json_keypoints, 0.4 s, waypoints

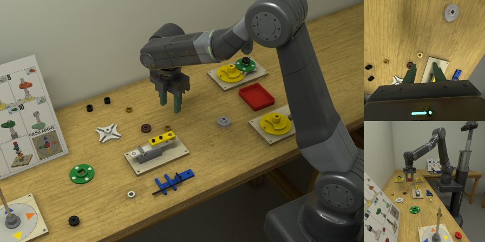R 541 226 113, 0 -1 -100, -92 -39 0, 42. Camera -415 666 1061, 64 -32 -69, -45 -89 0
{"arm": {"points": [540.7, 227.0, 233.2, 569.4, 238.2, 113.1, 512.1, 214.0, 113.3]}}

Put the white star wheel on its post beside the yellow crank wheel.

{"arm": {"points": [600.3, 361.8, 224.1, 626.6, 379.0, 104.2, 574.8, 344.7, 104.0]}}
